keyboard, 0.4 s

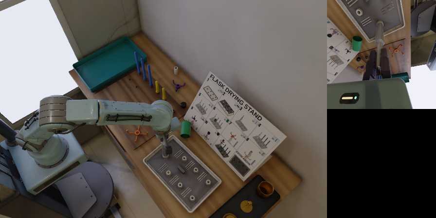R -50 939 456, -1 100 1, -88 0 -48, 11. Base. Camera 1145, -4 84 54, 100 5 0

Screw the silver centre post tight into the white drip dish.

> a1 w3 e27 x11
